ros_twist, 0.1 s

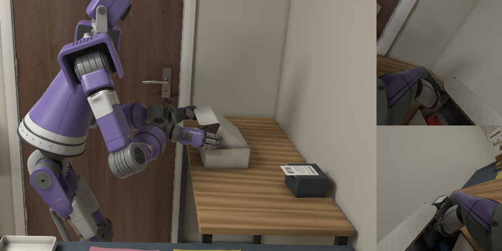R 493 -91 117, 90 33 -28, 38 -91 14, 2, tips 14 38 124, 21 57 126, 4 53 125, -12 50 121. L 498 122 116, 87 -39 -29, -44 -88 -15, 1, tips 14 -38 125, 22 -57 127, 5 -52 125, -12 -49 120. Base. Camera 111 -1710 748, 16 93 -33, 99 -15 6

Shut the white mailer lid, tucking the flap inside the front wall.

right_twist: {linear: {x: 0.000, y: 0.000, z: 0.000}, angular: {x: 0.00, y: 0.00, z: 0.00}}
right_gripper: {position: 0.000}
right_thumb: {thumb_x: 0.000, thumb_y: -0.051, thumb_z: 0.020}
right_index: {index_x: 0.004, index_y: 0.063, index_z: 0.025}
right_middle: {middle_x: -0.001, middle_y: 0.006, middle_z: 0.010}
right_ring: {ring_x: 0.000, ring_y: 0.000, ring_z: 0.000}
left_twist: {linear: {x: -0.001, y: -0.003, z: 0.003}, angular: {x: -0.01, y: -0.02, z: 0.17}}
left_gripper: {position: 0.000}
left_thumb: {thumb_x: 0.000, thumb_y: 0.000, thumb_z: 0.000}
left_index: {index_x: 0.000, index_y: 0.000, index_z: 0.000}
left_middle: {middle_x: -0.002, middle_y: -0.012, middle_z: 0.002}
left_ring: {ring_x: 0.000, ring_y: 0.000, ring_z: 0.000}
cmd_vel: {linear: {x: 0.000, y: 0.000}, angular: {z: 0.00}}
